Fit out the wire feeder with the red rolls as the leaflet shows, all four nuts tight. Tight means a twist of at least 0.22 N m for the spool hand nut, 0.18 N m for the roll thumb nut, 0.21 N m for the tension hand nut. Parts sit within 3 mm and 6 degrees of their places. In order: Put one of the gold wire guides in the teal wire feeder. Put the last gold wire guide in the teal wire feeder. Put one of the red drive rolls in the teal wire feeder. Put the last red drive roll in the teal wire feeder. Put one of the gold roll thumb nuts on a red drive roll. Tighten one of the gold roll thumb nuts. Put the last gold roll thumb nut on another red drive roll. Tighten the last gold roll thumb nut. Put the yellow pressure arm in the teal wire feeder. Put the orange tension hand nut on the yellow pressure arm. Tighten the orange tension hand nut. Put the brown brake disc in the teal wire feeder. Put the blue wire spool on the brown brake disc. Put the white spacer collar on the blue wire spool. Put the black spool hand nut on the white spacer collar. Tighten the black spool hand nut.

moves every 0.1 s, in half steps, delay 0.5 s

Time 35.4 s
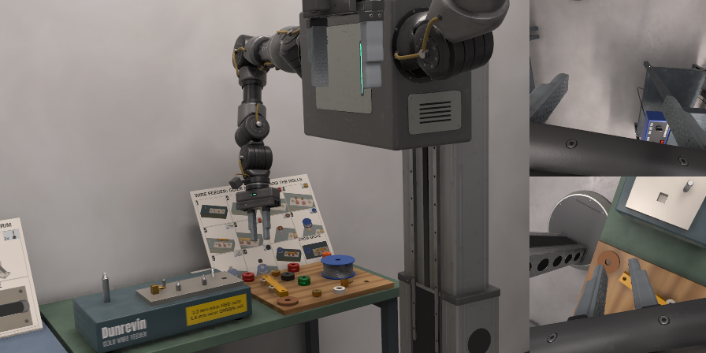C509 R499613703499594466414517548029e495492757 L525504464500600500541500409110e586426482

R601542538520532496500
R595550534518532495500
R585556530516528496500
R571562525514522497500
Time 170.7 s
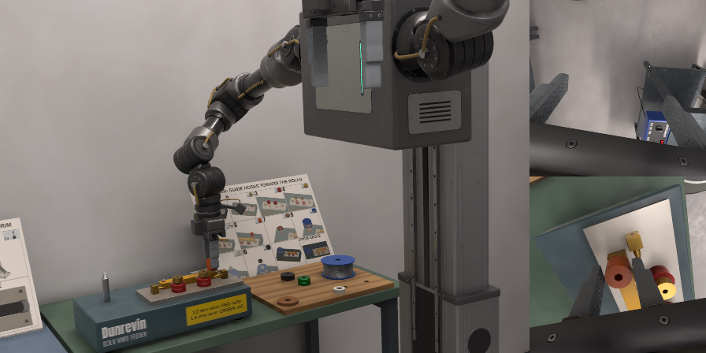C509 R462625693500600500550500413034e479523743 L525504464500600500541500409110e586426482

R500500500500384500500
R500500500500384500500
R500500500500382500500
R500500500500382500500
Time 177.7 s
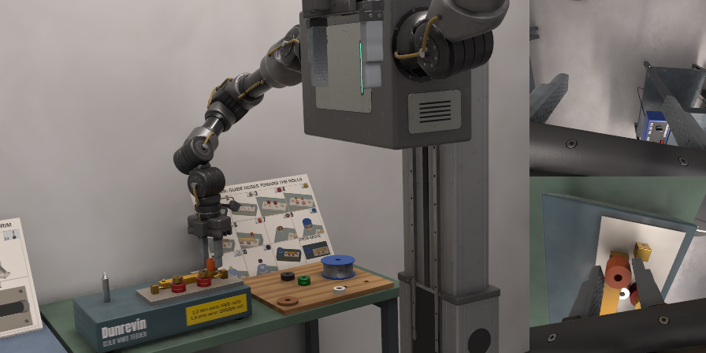C509 R462626693500600500586500450034e479523743 L525504464500600500541500409110e586426482

R500500500498382501500
R500500500498382501500e493490499
R500498500500384500500
R500498500500384500500
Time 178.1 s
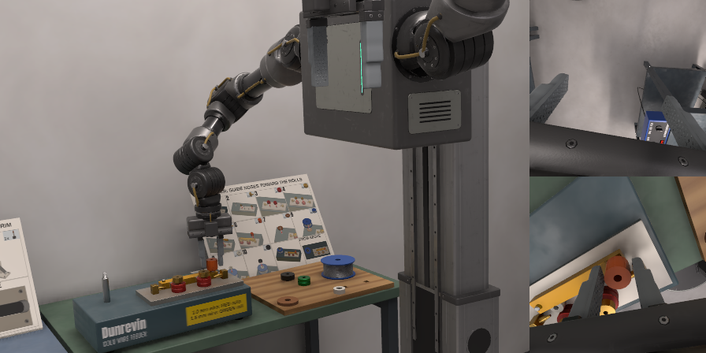C509 R462626693500600500595500531034e478523743 L525504464500600500541500409110e586426482

R500500500500382500500
R500500500500382500500
R500500500500382500500
R500500500500384500500
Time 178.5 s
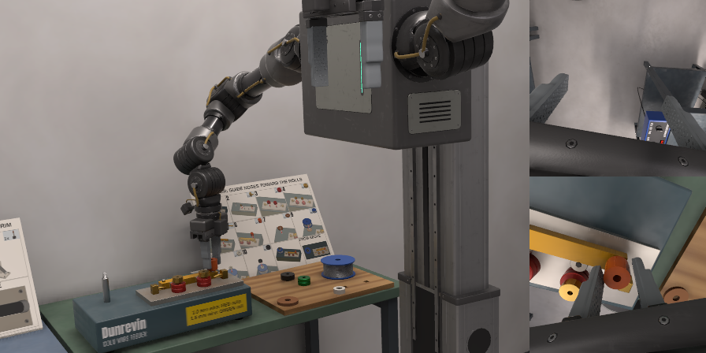C509 R462626693500600500540500592034e478522743 L525504464500600500541500409110e586426482

R500500500500384500500
R500500500500384500500
R500500500500384500500
R500500500500384500500
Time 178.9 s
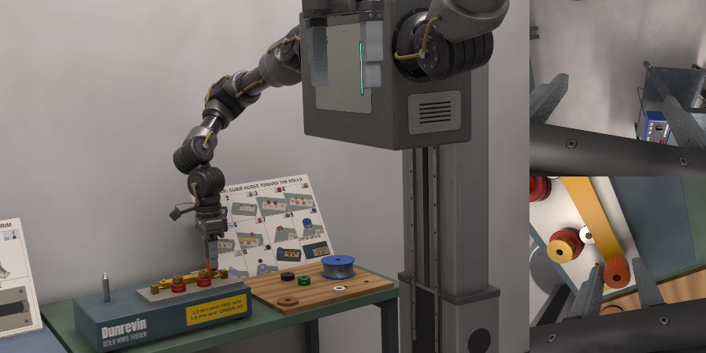C509 R462626693500600500457500590034e477521743 L525504464500600500541500409110e586426482

R500500500499382498500
R501500502499408498466
R501500502500454500500
hold
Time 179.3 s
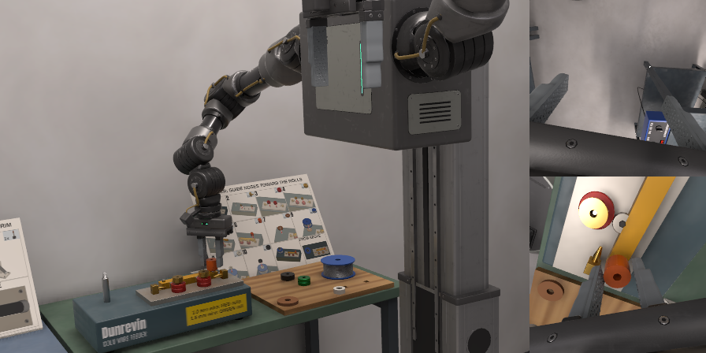C509 R462626693500600500404500528034e476521743 L525504464500600500541500409110e586426482

hold
hold
hold
hold
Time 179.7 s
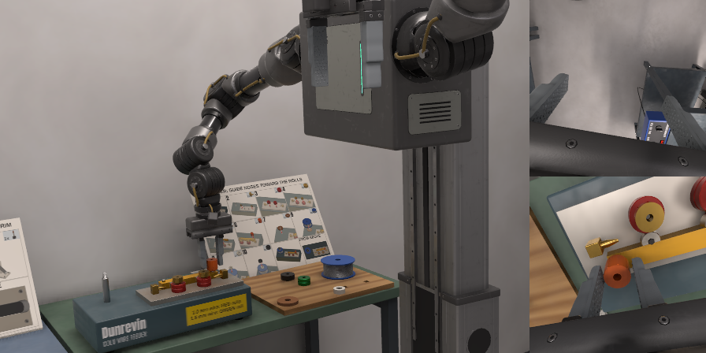C509 R462626693500600500412500452034e476521742 L525504464500600500541500409110e586426482

hold
R502500499500526500500
R502500499500570500500
R500500500500602500500
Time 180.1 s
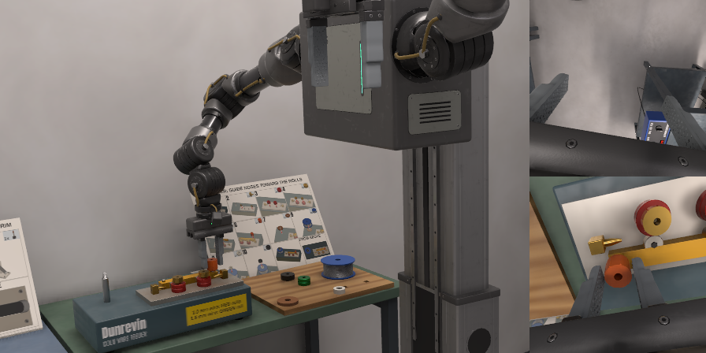C509 R462626693500600500415500448026e476521742 L525504464500600500541500409110e586426482

R500500500500616500500
R500500500500618500500
R500500500500616500500e498496501
R500500500500616500500
